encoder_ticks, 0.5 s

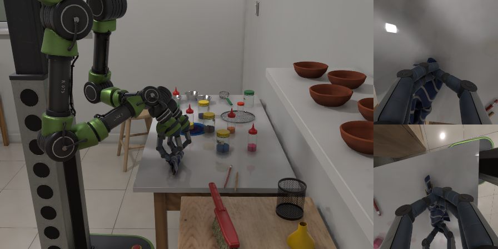R joints -42 -17 126 -29 -81 -135, 345 -55 82, 0 0 -100, -100 9 0, 0, tips 0 -3 141, 12 2 143, -12 6 145. L joints -31 -20 120 -26 -69 -138, 365 102 35, 0 0 -100, 99 15 0, 0, tips 0 3 141, 12 -2 143, -12 -8 145. Torso joints 618. Base. Camera 507 -1347 728, -7 93 -37, 100 7 -1
1573,1849,3486,1723,1132,507,0,0,-3,141,12,2,143,-12,6,145,1693,1821,3416,1751,1258,478,0,0,3,141,12,-2,143,-12,-8,145,618,0,0,2048

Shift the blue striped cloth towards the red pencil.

1582,1870,3488,1727,1119,482,0,0,11,134,12,-8,138,-12,-8,139,1688,1820,3414,1748,1259,483,0,0,-9,134,12,6,139,-12,6,138,618,0,0,2048
